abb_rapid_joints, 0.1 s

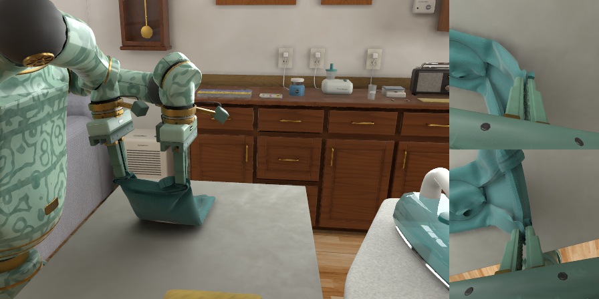R joints 130 20 -107 129 124 -85 134, 360 -56 172, 14 -1 -99, -8 -100 0, 7. L joints 93 -3 -71 77 128 -136 -56, 493 -65 167, 0 1 -100, -6 -100 -1, 4. Torso joints 257. Base. Camera 674 -837 487, -11 94 -31, 99 12 0
T_ROB_R: MoveAbsJ [129.8,19.7,-106.6,129.1,124.3,-85.1,134.4], vmax, fine, tool0;
T_ROB_R: g_MoveTo 6.9;
T_ROB_L: MoveAbsJ [93.0,-2.6,-71.3,76.5,128.4,-136.3,-56.0], vmax, fine, tool0;
T_ROB_L: g_MoveTo 4.2;
Set_torso [257.0];
Set_base [0.0,0.0,0.0];

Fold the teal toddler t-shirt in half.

T_ROB_R: MoveAbsJ [129.8,19.8,-106.6,129.2,124.3,-85.1,134.4], vmax, fine, tool0;
T_ROB_R: g_MoveTo 7.5;
T_ROB_L: MoveAbsJ [93.1,-2.6,-71.2,76.5,128.5,-136.3,-56.0], vmax, fine, tool0;
T_ROB_L: g_MoveTo 2.3;
Set_base [0.8,34.0,0.0];
